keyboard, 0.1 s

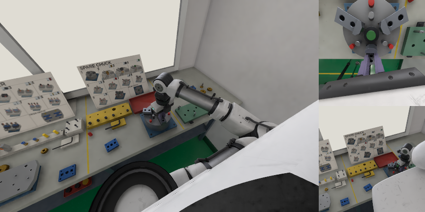R 15 479 348, 0 100 0, 78 0 63, 15. Base. Head -26 49. Camera 1454, 0 75 66, 100 0 0

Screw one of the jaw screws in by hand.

> e4 x15
